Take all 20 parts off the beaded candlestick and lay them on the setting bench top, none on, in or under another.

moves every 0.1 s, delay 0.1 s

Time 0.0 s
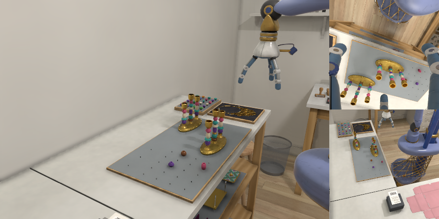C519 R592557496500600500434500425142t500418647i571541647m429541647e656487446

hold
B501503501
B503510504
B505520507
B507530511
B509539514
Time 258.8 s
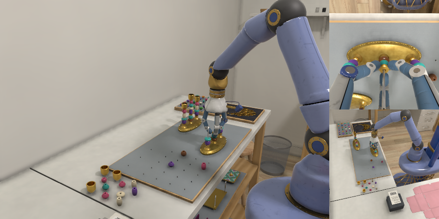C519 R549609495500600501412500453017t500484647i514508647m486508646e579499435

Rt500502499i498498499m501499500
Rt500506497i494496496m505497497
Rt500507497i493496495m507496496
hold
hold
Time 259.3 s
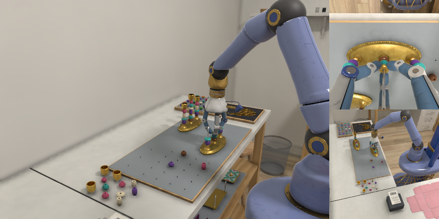C519 R549609495500600501412500452014t500485647i513507646m487508646e579499435

R500496500
R500492500
R500486500
R500482500
R500479500
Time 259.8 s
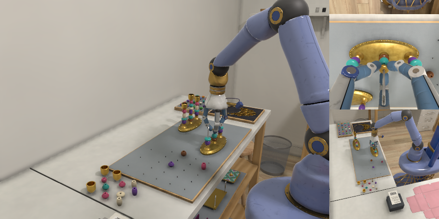C519 R549604495500600501412500452014t500485647i513508646m487508646e580498434

R500478500
R500478500
R500478500
R500478500
R500478500
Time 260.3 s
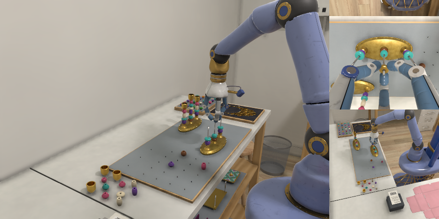C519 R549592495499600501412500452014t500485647i512508646m487508646e583496430

R500479499
R498481498
R494486493
R489492486
R484495480500502500500
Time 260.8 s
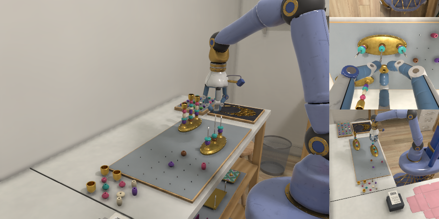C519 R547583493499600501412500453014t500485647i512508646m487508646e585494426

R480496475499503500500
R476498470499505500500
R473500466500506500500
R470501463500508500500
R467501461499509500500
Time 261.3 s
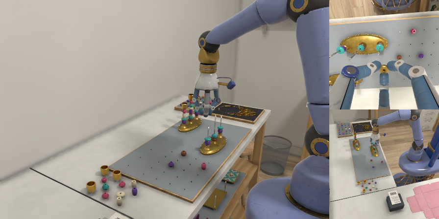C519 R535582477500600501408500460014t500485647i512508646m487508646e584492419

R467503460499510500500i494496497m506496496
R468505461500510500500
R468506462500511500500
R467507461499512500500
R467507460499512501500
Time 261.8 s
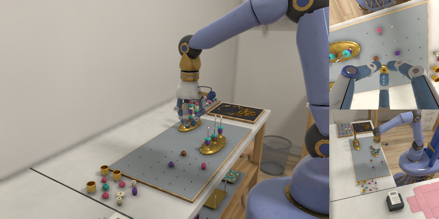C519 R517584456501600501402501479014t500485647i513507646m487508646e581491414

R467507460500512501500
R468509460500512501500
R468511461499512501500
R468511461499512500500
R468512461500512500500
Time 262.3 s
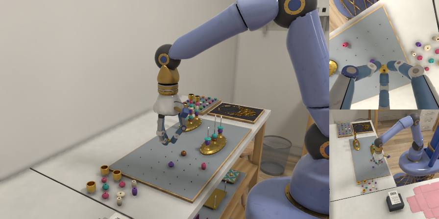C519 R500589434500600501400500502014t500485647i513507646m487508646e572493411

R469515461500511501500
R470517462500510501500
R470520464499509501500
R472523465499509501500e473515487
R476524469500507501500
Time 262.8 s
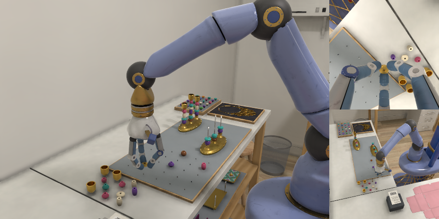C519 R484599413501600500402501521014t500485647i513507646m487508646e558500408

R480525474500505501500
R485525483500504501500
R490524489
R495521493
R498518497t500507497i494497498m505495498
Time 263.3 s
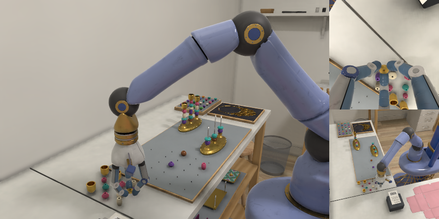C519 R475612402501600501404500529014t500485647i513507646m487508646e546508402

R500515499
R500514500
R501514500
R501514501t500505498i495497498m506496497
R500511500t500504498i496497498m505497497
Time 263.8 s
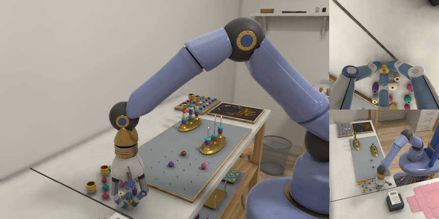C519 R475620402500600501404500529014t500486647i512508647m486507646e543511402

R500508500
R500504500
Rm504497498
Rt500505498m505497498
Rt500506497i495497497m506496497
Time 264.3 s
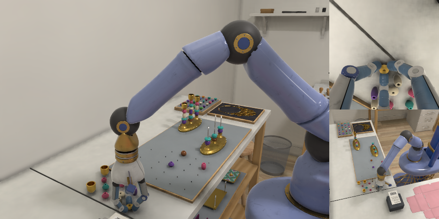C519 R475623402500600501404500528014t500485647i513508647m486508646e541513402

Rt500504498i496497498m505497498
Rt500501499i499499499m502499499
Rt500499500i501500500m499500500
Rt500498500i501501500m499500500
Rt500498500i502501500m498501499
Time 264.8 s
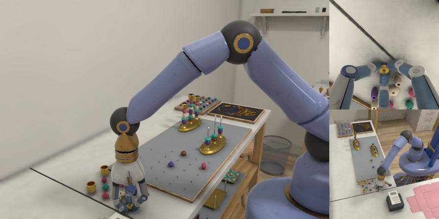C519 R475623402500600501404500528016t500485646i513508646m486508646e541513402

Rt500497500i503502500m498501499
Rt500496501i504502501m497502500
Rt500495501i504502501
Ri504502501m500500501
Rt500496501i503502501
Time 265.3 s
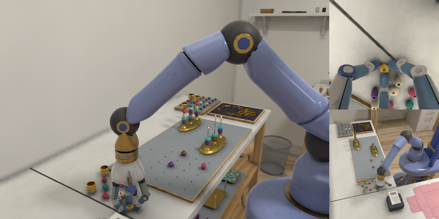C519 R475623402500600501404500528023t500481646i516509646m483510646e541513402

Ri503502501
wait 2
R500497500
R500493500
R500486500500501500500t500501500
R500481501i499499500m499500500
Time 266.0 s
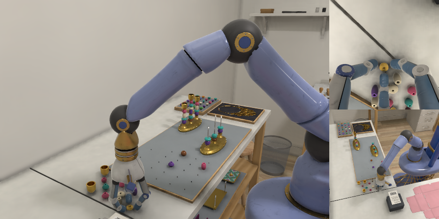C519 R475621402500600501404500529026t500478647i519511647m484509647e542512402

R500478501
R502477502m499501500
R506474506500498500500
R510472512500497500500m499501500
R516472520500495499500
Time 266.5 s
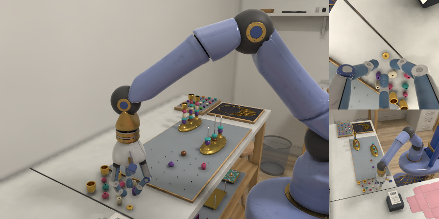C519 R477608404499600501404499527025t500480647i518510647m483510647e547507402

R521473526500493499500t500498500i502501500m498501500
R527475531500491500500
R530478535500489500500
R532481538500488499500t500498500i502501500m498501500
R532483539500488499500
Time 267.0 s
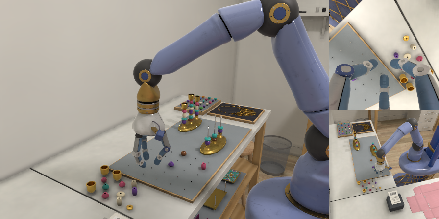C519 R490595420499600500401499512029t500478647i520511647m481511647e561498407

R533486539500487499500t500497500i502502500m497501500
R533488539500486499500m498501500
R533489539501486499500t500497500i502502500m498501500
R533491539501486499500
R533493540500487499500m499501500
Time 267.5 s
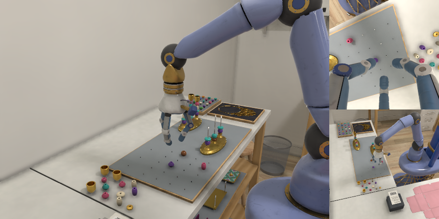C519 R507588441499600500401499486036t500474647i522513647m478513647e575493411

R533495540500487499500
R533496540501487500500
R534497539501488500500
R532498539500489499500
R530500538500490499500
